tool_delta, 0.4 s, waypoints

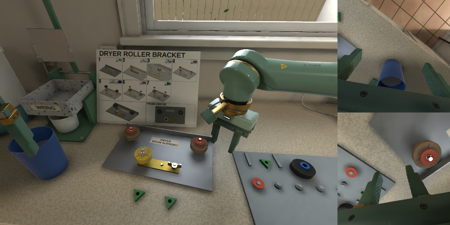R 155 334 309, 1 100 -1, -73 1 69, 43. L -293 206 161, 0 100 0, -95 0 -31, 110. Base. Head -18 36. Camera 1331, 0 59 81, 100 0 0

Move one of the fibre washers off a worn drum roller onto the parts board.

R507555501499500500500 L500500500500500500500
